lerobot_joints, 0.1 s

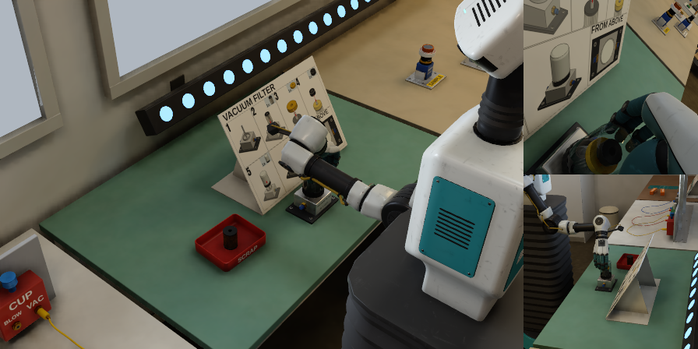R joints 23 -1 74 -37 -87 75, 509 -319 118, 1 1 -100, 25 -97 -1, 50, tips 14 16 124, 21 81 125, 4 80 126, -13 73 121, -28 76 109. Torso joints 453. Base. Camera -227 793 1161, 50 -60 -62, -77 -64 0
{"j1.pos": 22.9, "j2.pos": -1.4, "j3.pos": 74.1, "j4.pos": -36.8, "j5.pos": -87.0, "j6.pos": 74.9, "grip.pos": 52, "thumb_x.pos": 14.0, "thumb_y.pos": 15.8, "thumb_z.pos": 124.2, "index_x.pos": 20.8, "index_y.pos": 81.2, "index_z.pos": 125.2, "middle_x.pos": 3.8, "middle_y.pos": 79.5, "middle_z.pos": 125.5, "ring_x.pos": -12.9, "ring_y.pos": 73.3, "ring_z.pos": 121.3, "little_x.pos": -27.8, "little_y.pos": 76.0, "little_z.pos": 109.4, "t1.pos": 453.0, "forward.pos": 0.0, "left.pos": 0.0, "turn_left.pos": 0.0}

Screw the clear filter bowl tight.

{"j1.pos": 33.7, "j2.pos": -2.3, "j3.pos": 56.7, "j4.pos": -37.8, "j5.pos": -99.8, "j6.pos": 102.8, "grip.pos": 36, "thumb_x.pos": 18.1, "thumb_y.pos": 34.0, "thumb_z.pos": 121.2, "index_x.pos": 20.3, "index_y.pos": 69.2, "index_z.pos": 123.9, "middle_x.pos": 4.1, "middle_y.pos": 72.8, "middle_z.pos": 124.3, "ring_x.pos": -12.9, "ring_y.pos": 73.7, "ring_z.pos": 121.3, "little_x.pos": -27.7, "little_y.pos": 75.8, "little_z.pos": 109.4, "t1.pos": 453.0, "forward.pos": 0.1, "left.pos": 0.0, "turn_left.pos": 0.0}
